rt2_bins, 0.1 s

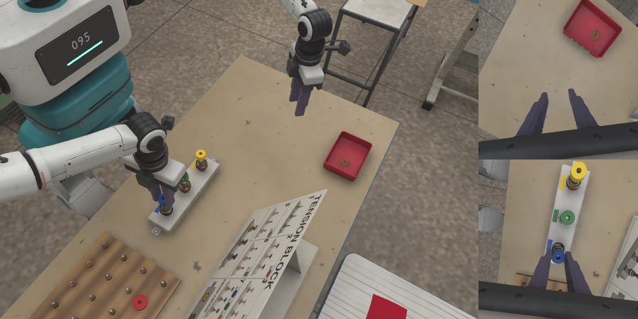R 417 -90 91, 0 0 -100, 99 15 0, 27. L 534 338 130, 0 0 -100, 73 -68 0, 44. Base. Camera 801 -361 915, -30 48 -83, 82 58 3

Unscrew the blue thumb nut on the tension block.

0 128 128 128 128 128 167 226 128 128 128 128 128 128 168 128 128 128
